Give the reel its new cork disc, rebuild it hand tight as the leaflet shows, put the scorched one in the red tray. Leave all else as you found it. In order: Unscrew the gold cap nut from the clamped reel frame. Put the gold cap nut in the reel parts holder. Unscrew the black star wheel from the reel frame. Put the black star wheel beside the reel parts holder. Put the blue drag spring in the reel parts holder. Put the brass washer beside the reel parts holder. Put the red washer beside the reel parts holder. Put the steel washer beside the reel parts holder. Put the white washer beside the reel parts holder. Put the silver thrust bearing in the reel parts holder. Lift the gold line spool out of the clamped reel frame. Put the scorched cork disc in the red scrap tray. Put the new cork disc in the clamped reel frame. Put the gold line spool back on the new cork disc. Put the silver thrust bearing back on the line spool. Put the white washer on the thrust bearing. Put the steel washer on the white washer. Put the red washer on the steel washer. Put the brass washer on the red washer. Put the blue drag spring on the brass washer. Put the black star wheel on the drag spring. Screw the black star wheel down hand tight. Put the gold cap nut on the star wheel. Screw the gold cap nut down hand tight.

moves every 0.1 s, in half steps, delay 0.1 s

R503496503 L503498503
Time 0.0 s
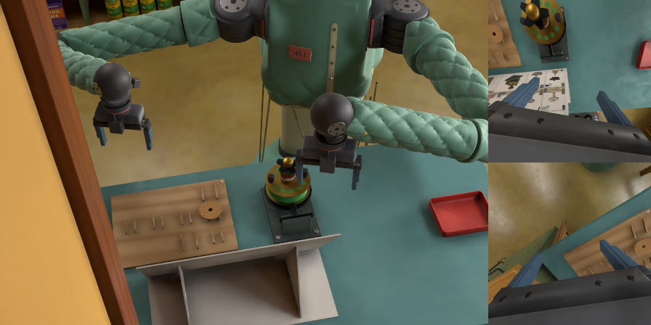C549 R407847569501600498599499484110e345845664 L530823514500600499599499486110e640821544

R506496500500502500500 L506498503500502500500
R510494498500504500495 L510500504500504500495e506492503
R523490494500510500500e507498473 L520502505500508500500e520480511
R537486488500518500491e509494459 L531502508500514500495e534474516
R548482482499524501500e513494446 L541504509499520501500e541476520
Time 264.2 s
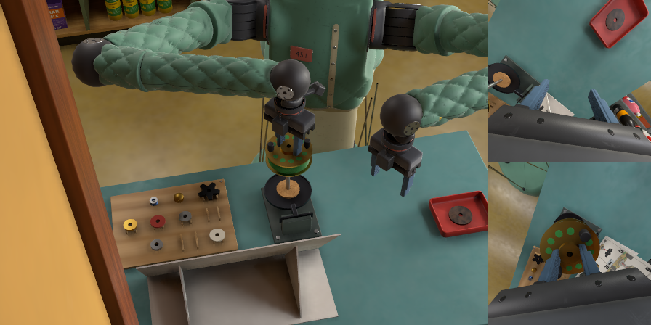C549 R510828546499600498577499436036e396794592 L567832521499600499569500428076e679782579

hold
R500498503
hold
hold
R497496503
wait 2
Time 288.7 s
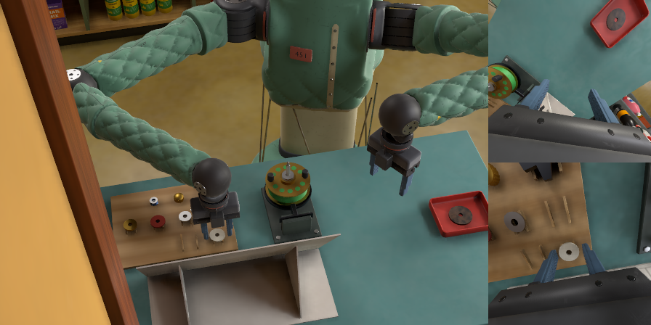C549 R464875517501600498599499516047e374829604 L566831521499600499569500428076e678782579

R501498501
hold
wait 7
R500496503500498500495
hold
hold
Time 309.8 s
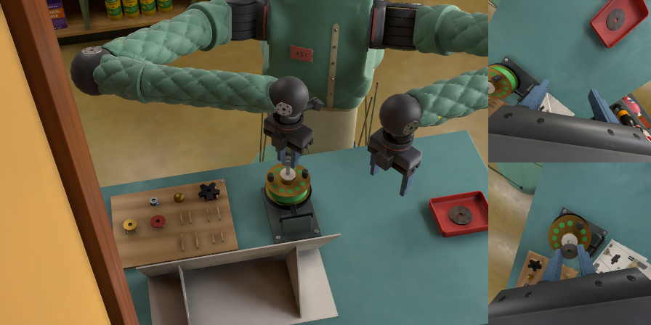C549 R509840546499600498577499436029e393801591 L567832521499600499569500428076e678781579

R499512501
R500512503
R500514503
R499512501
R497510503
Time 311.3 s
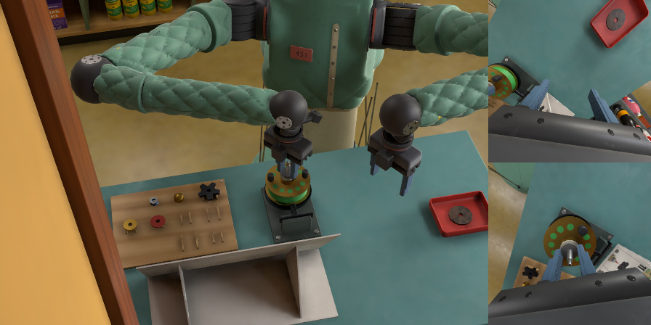C549 R509850546499600498577499436029e392806590 L567832521499600499569500428076e678781579

hold
hold
R499498504
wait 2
R499498501500500500515
R499498501500500500512
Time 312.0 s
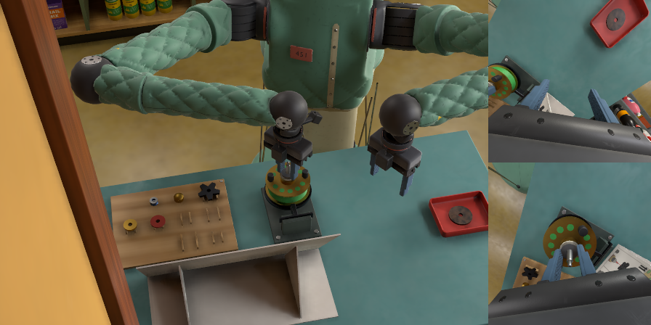C549 R509851546499600498577499436029e392806590 L566832521499600499569500428076e678781579

hold
hold
hold
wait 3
R500492503
R500486503
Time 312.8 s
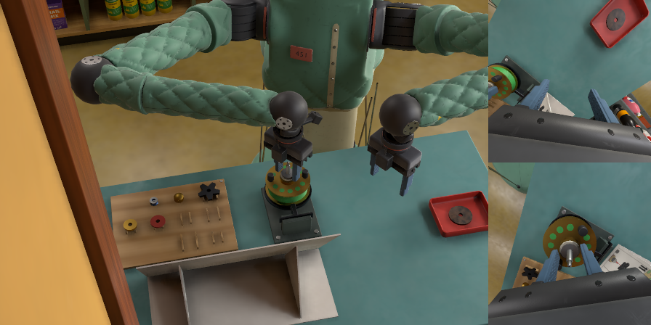C549 R509851546499600498577500436041e393806590 L566832521499600499569500428076e678781579

R497476503e503490500
R496466502
R497456503
R497448503
R492444500500498500500
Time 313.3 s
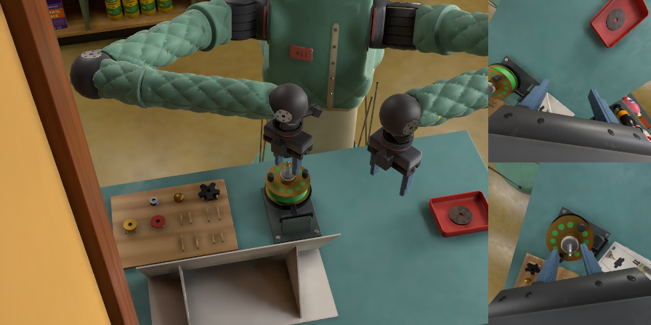C549 R509842546499600498577499436041e393801591 L567832521499600499569500428076e678781579

R479444496500494500505
R455464492500486500500e478500520
R433486491499480499503
R421496490500478500500
R421496488500476500500
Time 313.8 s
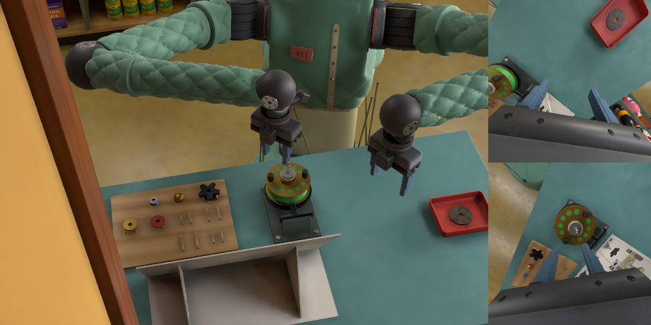C549 R495833543500600498585499448044e385802599 L566831521499600499569500428076e678781579

R423496485500476500500
R420500485499478501500e462524530
R423504487499478501500e464520532
R425504489500476500503e467524532
R426510487500478500500e469530529
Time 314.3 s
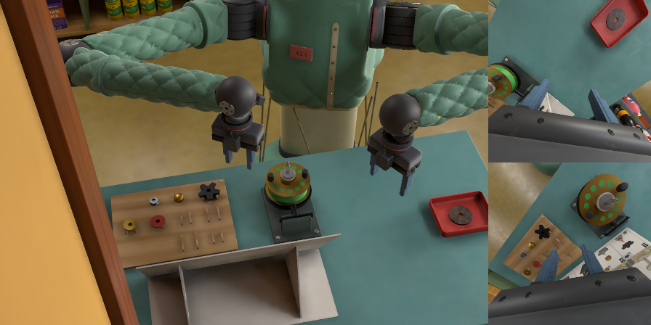C549 R476834539500600498594499466044e374807609 L566831521499600499569500428076e678781579

R426514487500478500500e471530527
R428520489499478501500
R429528490499480501500
R433530491500480500500
R435532490500480500500
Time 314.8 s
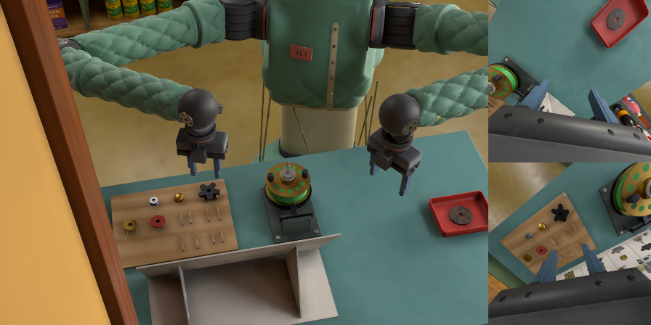C549 R456840535501600498599499486047e365815619 L566831521499600499569500428076e678781579

R433534489499480501500
R432536487500480503500e482524524
R435532487500480500500e485520522
R436532489500480500500
R442540488500482500500
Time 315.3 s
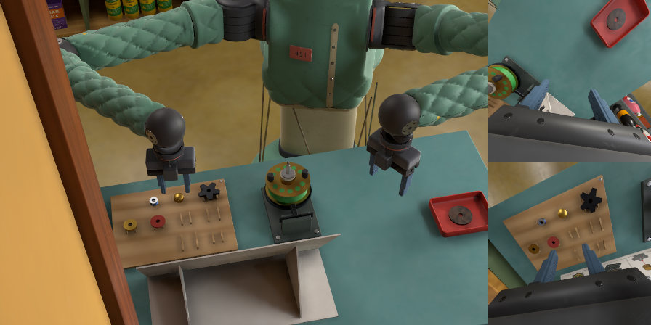C549 R437850532502600498600499506047e359822628 L566831521499600499569500428076e678781579

R452552490499484501500
R470554494499490501500
R482556496
R492554500500498500500
R499548501e501516496
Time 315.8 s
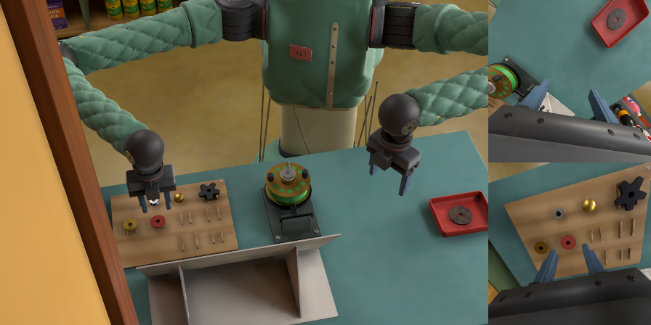C549 R427866529501600498599499516047e356829632 L566831521499600499569500428076e678781579

R503540503
R503528503
R503518503
R501508501
R501502501
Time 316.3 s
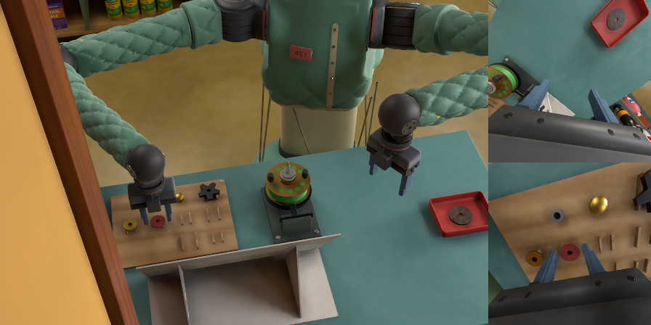C549 R427875529501600498599499517047e355831633 L566831521499600499569500428076e678781579

hold
hold
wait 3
R504496501
R506496500
R506496500
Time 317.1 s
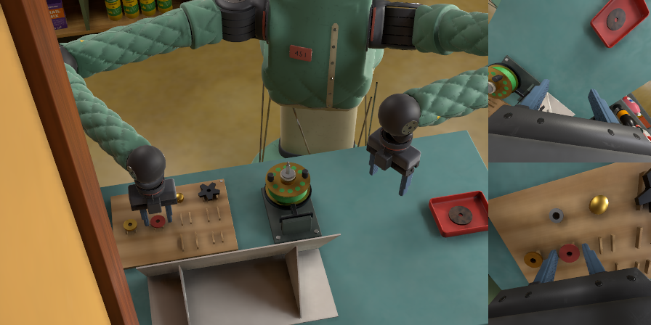C549 R427875529501600498599499517047e356831632 L566831521499600499569500428076e678781579

hold
hold
hold
R499498501500500500495
hold
hold
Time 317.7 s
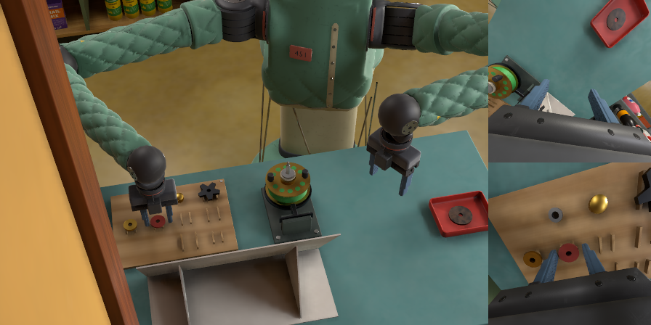C549 R427875529501600498599499517042e356832632 L566831521499600499569500428076e678781579

R501496501500500500495
hold
R501496501499500501495
hold
R501496501500500500495
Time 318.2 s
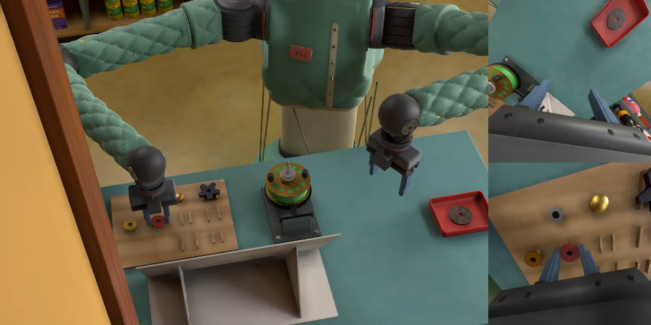C549 R427875529501600498599499517034e356831632 L566831521499600499569500428076e678781579

hold
hold
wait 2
R504492501
R504484501
R503472503
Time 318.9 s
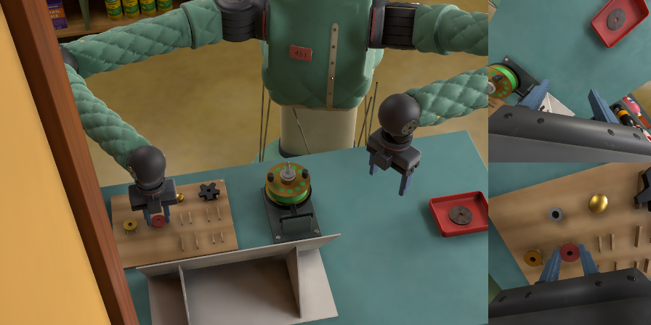C549 R427874529501600498599499517034e356831632 L566831521499600499569500428076e678781579

R503462503
R503450500
R503442500
R510434504500504500500
R520434508500506500500e512474481
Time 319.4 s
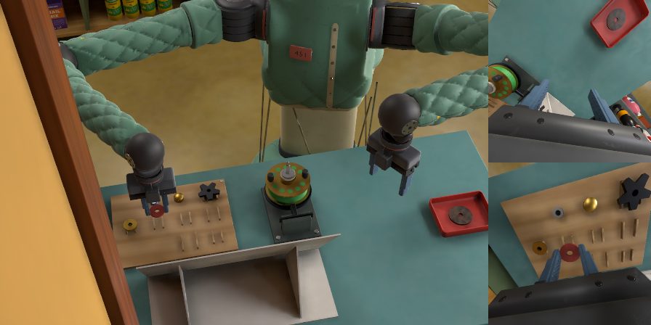C549 R428861529501600498599499515034e357827631 L566831521499600499569500428076e678781579

R540438510500510500500e518472473
R555448512500516500500e520478464
R565452513500520500500e525478460
R568458516500520500500
R571462518500520500500
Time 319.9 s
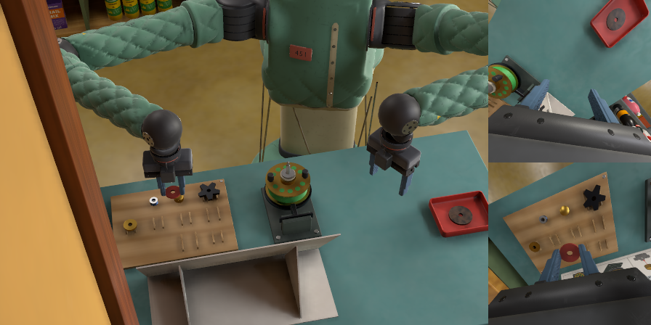C549 R445846533501600498600499498034e361819624 L566832521499600499569500428076e678782579

R570456517500520500500
R570458517500520500500
R571460518501520499500e532472458
R572462517500522500500e534470458
R572464517500522500500e537474458
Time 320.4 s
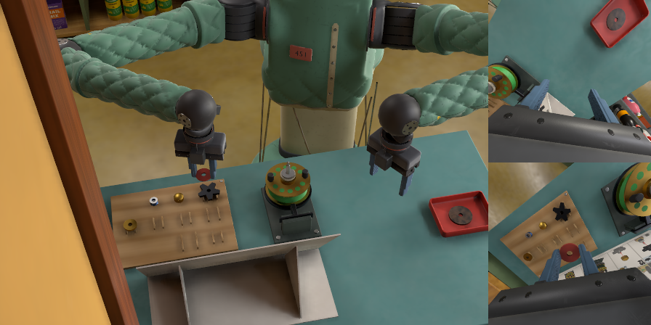C549 R462837536500600498598499480034e369811614 L566831521499600499569500428076e678781579

R575470517500522500500e540478455
R575474517500522500500e539478457
R577482518501522499500e542478457
R577486518501524499500
R577490518499524499500
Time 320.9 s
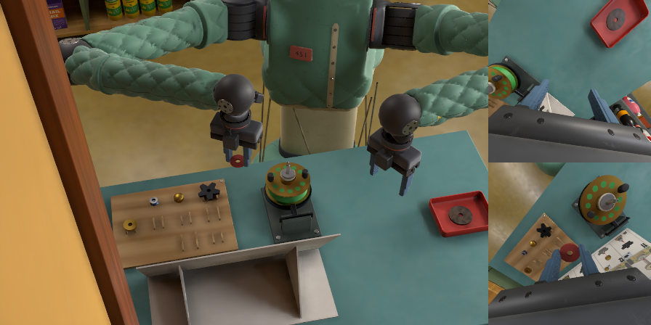C549 R483831541500600498591500459034e379804604 L566832521499600499569500428076e678781579

R581494520499524499500
R581496520500524500500
R580498518500522500500e553480456
R572508517500520500500e547484462
R558518514499518499500
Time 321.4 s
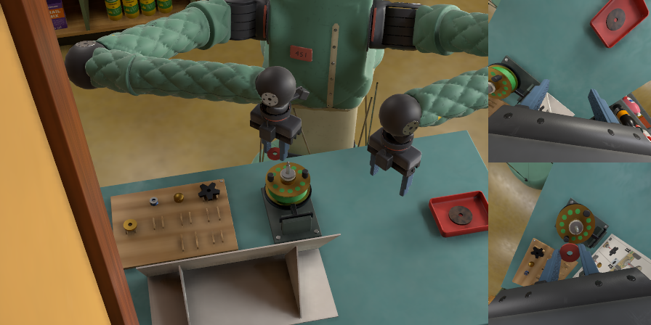C549 R505831545499600498580500441034e392797594 L567831521499600499569500428076e678781579

R534528511499512499500
R509530505
R499524504
R497512503
hold
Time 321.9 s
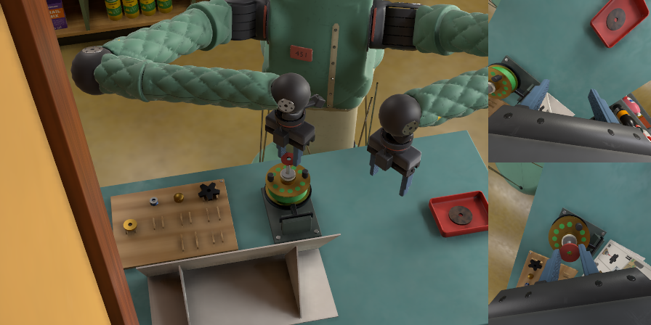C549 R510839546499600498577499436034e394800591 L566832521499600499569500428076e678781579

R500498503
hold
hold
R497498503
hold
hold
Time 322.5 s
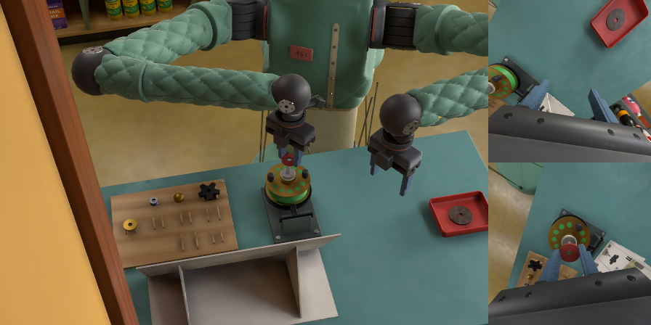C549 R510839546499600498577499436034e394800591 L567832521499600499569500428076e678781579

hold
hold
R497498503
R494498503
hold
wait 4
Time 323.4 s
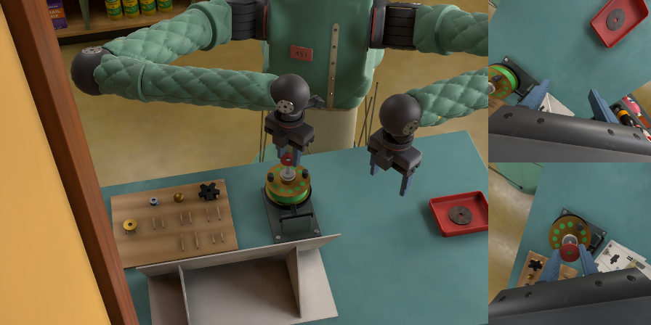C549 R510839547499600498577499436034e394800591 L566832521499600499569500428076e678781579

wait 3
R499498501
R497500500
R497504500
R497506503
R497508503
R499510501
R499512501
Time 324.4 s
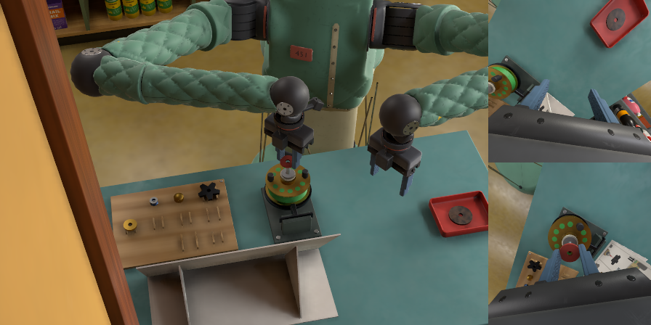C549 R509841546499600498577499436034e394801591 L566832521499600499569500428076e678781579

R500512503
R500512503
R497512503
R497514500e500510497
R497512500
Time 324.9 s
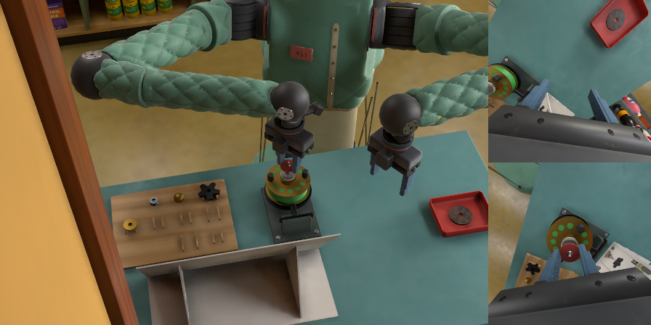C549 R509845546499600498577499436034e393803591 L567832521499600499569500428076e678781579

R497512500500500500500
R499512501
R499510501
R499508501
R499506501
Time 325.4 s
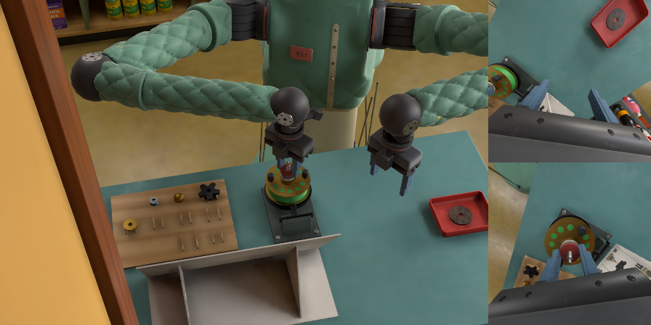C549 R509849546499600498577499437034e393805590 L566832521499600499569500428076e678781579

hold
R497502500
hold
R497502500
hold
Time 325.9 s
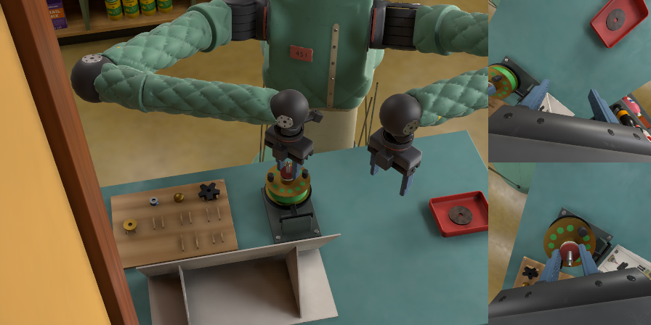C549 R509850546499600498577499437034e393805590 L567831521499600499569500428076e678781579

hold
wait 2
R497498503500500500515
R497498503500500500512
hold
R499498501
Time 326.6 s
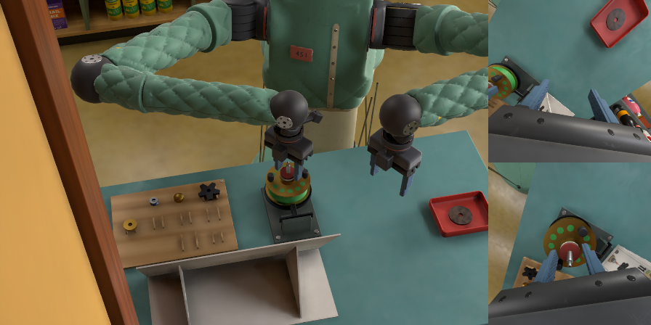C549 R509850546499600498577499437046e393806590 L566832521499600499569500428076e678781579

hold
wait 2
R499492504
R499488504
R497482503
R499474501
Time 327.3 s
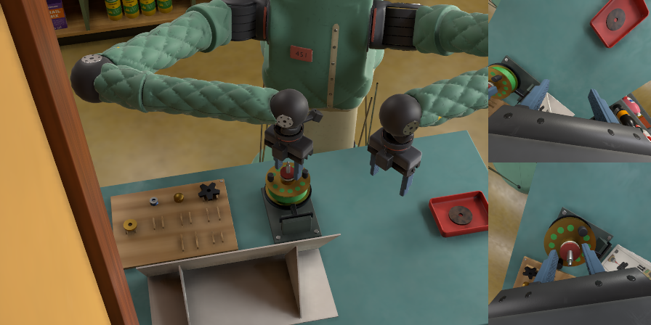C549 R509849546499600498577499437046e393805590 L566832521499600499569500428076e678781579

R499462501
R497454503e507480501
R493444504
R484440502500496500500
R460458495500490500500
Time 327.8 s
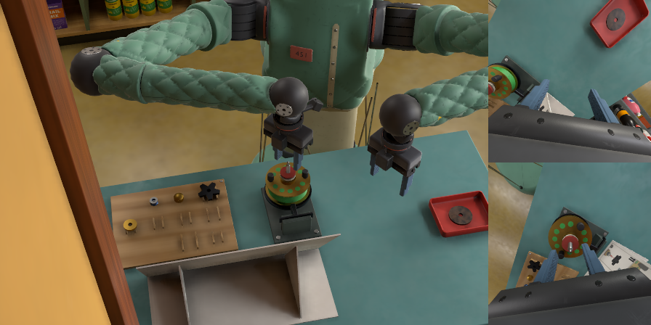C549 R508837546499600498578499437046e393799592 L567832521499600499569500428076e678781579

R435478490500484500503
R422494489500482500500
R421496488500480500500e457524533
R422498486500480500495e460522533
R423498487499480501500e461524532
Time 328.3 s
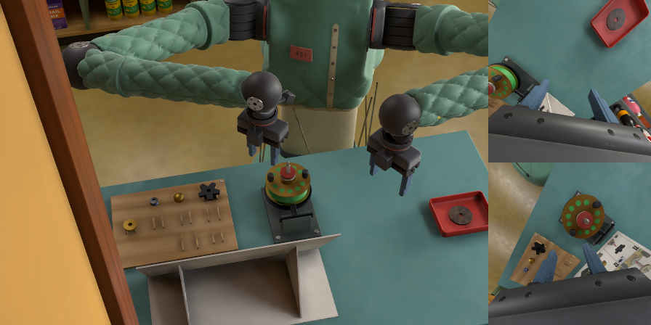C549 R490833543500600498587499450049e381803602 L566832521499600499569500428076e678782579

R422498486499482501500e464526532
R423496485500482500500e467524529
R420498482500480500500e468526530
R419502483500480500500e468524530
R423510487500482500500e472528529
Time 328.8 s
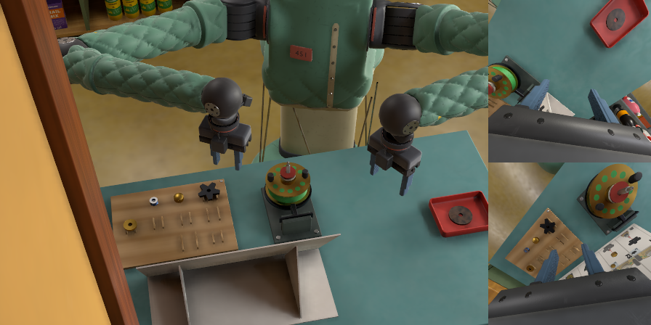C549 R468834538500600498595499467044e371809613 L566832521499600499569500428076e678781579

R425510486499482501503e474524527
R428518486499482501500e476528525
R428518486500482500500e478526526
R426526487500482500495e479530524
R428528486500482500500e481528523
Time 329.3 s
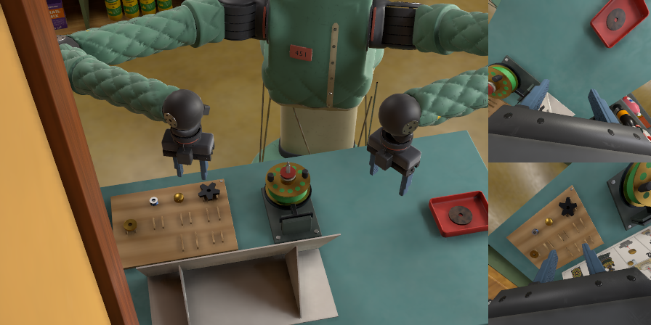C549 R447839533501600498599499484047e363815623 L566832521499600499569500428076e678782579

R430528486499482501500
R430530486499482501500
R432528487500484500500
R432530487500484500500
R430530489499482501500
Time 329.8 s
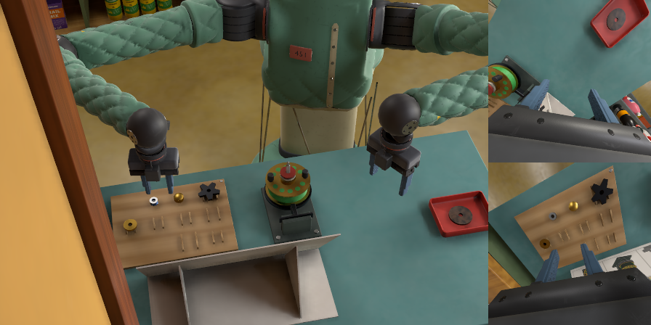C549 R428848529502600498600498501042e357822631 L566831521499600499569500428076e678781579

R430532489499482501500
R439538491499486501500e492516514
R449548493499488501500
R469554495500492500500
R484556499501496501500
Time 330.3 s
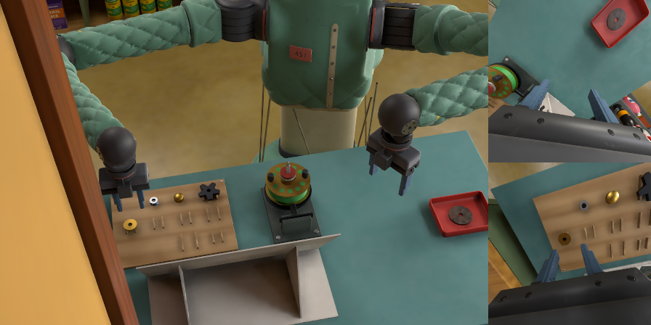C549 R410862526502600498599498516042e354827637 L566831521499600499569500428076e678782579

R496552499
R503546500
R504536501
R503524503
R503514503
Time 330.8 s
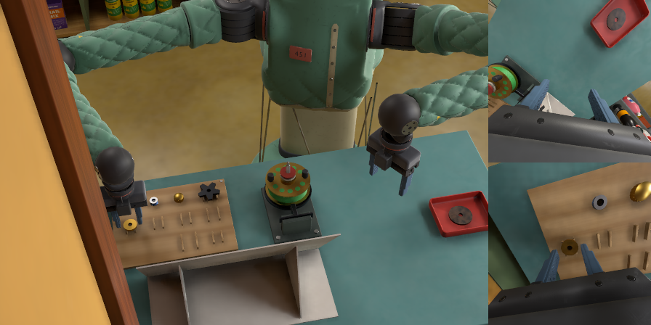C549 R410874526501600499599499516042e353832638 L566831521499600499569500428076e678782579

R503506503
R503502503
hold
hold
hold
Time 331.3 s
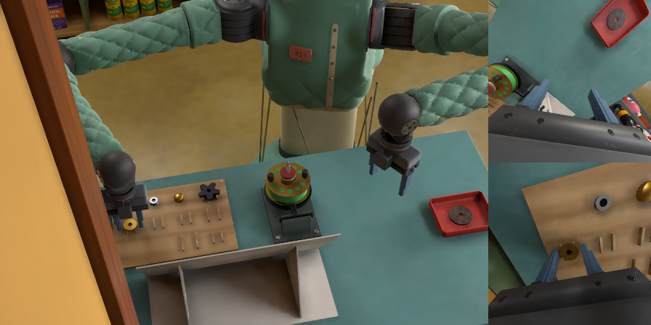C549 R410875526501600499599499516042e353833638 L566831521499600499569500428076e678782579

hold
hold
hold
R504496501
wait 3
R503494503
R503494503500500500495
hold
R501496501
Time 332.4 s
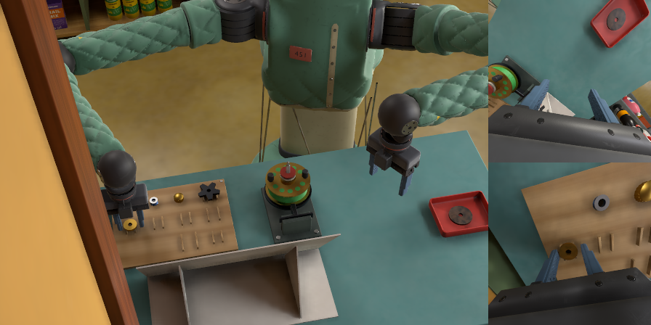C549 R410875526501600499599499516037e353832638 L566831521500600499569500428076e678782579

R501496501500500500495
hold
R501496501500500500495
hold
hold
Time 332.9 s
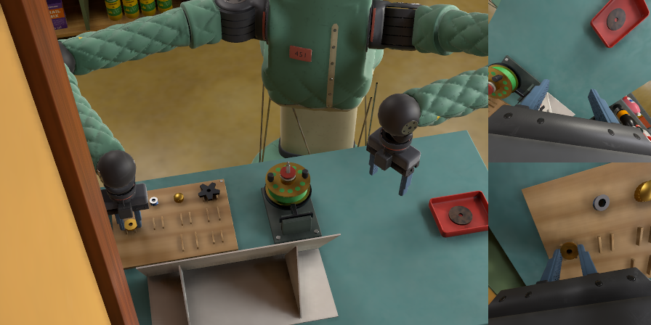C549 R410875526501600499599499516031e353832638 L566831521500600499569500428076e678782579

hold
R503496503499500501495
hold
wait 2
R501492501
R501486501e505492489
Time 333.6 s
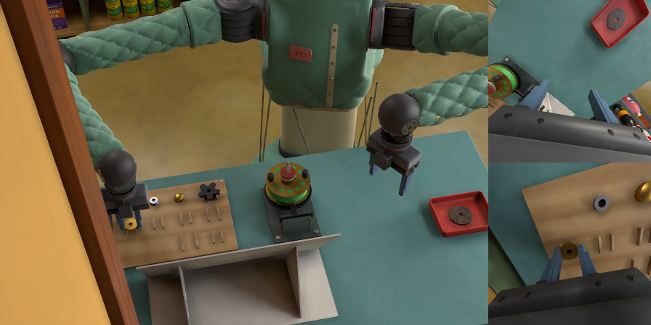C549 R410874526501600498599500516031e353832638 L566831521500600499569500428076e678782579

R501476501
R501464501
R501454501
R504444501
R511438503500502500500
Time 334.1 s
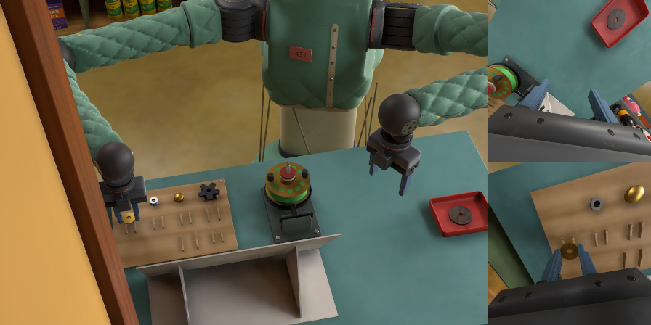C549 R410865526501600498599499516031e354829637 L566831521500600499569500428076e678782579

R521436507500504500500
R538438509500508500500
R554444513500514500500e516476469
R568456516500516500500e518478467
R572466517500516500500e519484466
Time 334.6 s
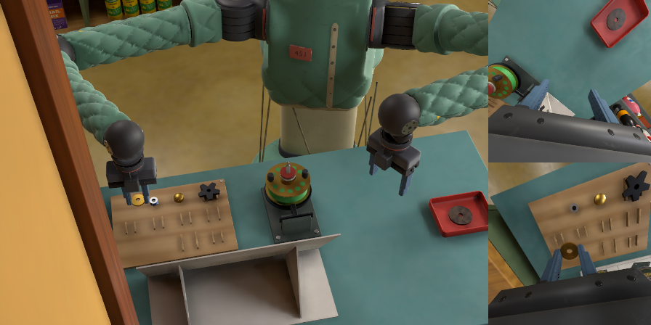C549 R422850528501600498600499507031e356822633 L566831521500600499569500428076e678781579

R572466517501518499500e522486463
R574462515501518499500
R575462514500518500500
R574462515500518500500
R574462515500518500500
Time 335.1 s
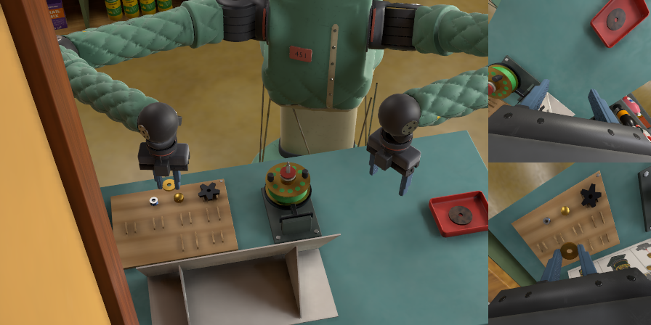C549 R443840533500600498599499488031e362817624 L566831521499600499569500428076e678782579

R571464515500518500500e529476458
R575466517500518500500e532472458
R577470518500518500500
R578476517500518500500
R578480514499518499500
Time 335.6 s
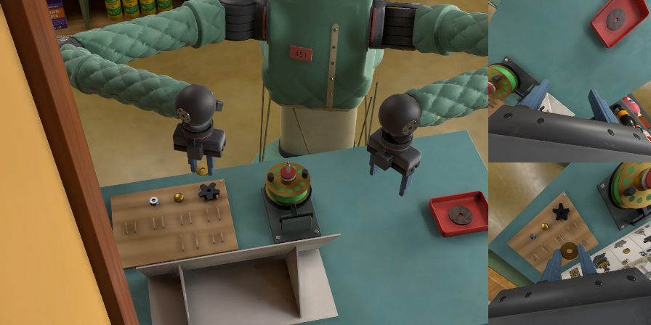C549 R462833536499600498596500472031e370810614 L566831521499600499569500428076e678781579

R577484515500520497500
R578484517501520499500e540478458
R578488517500518500500e542476457
R577492518500520500500e542482457
R577496518500520500500e544486457
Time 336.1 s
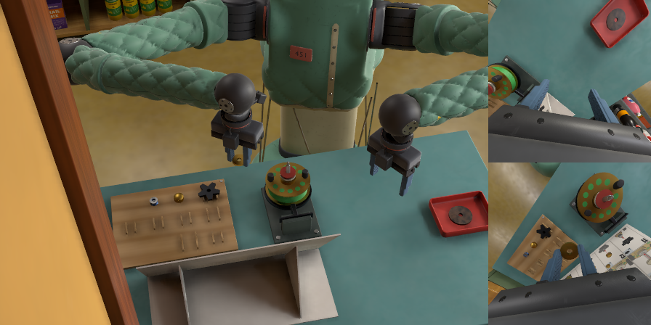C549 R486831541499600498588500453031e380803604 L566831521499600499569500428076e678781579

R580498518500520500500e547486457
R581494517499520499500e550484457
R575496517499518499500e547486459
R564510517500516500500e543496464
R553520514501514499500e535504470
